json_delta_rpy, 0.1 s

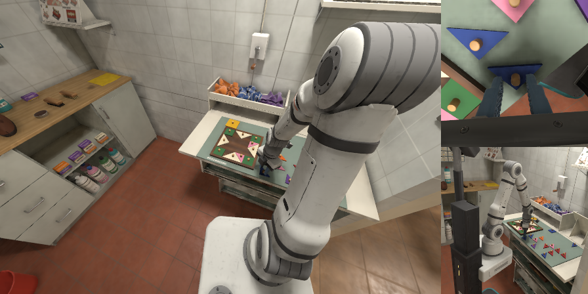R 399 -28 42, 0 0 -100, -85 -53 0, 29. Base. Camera 1 156 662, 64 5 -76, 8 -100 0

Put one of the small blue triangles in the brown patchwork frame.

{"arm": {"position": {"x": -0.7, "y": 0.6, "z": -2.3}}}
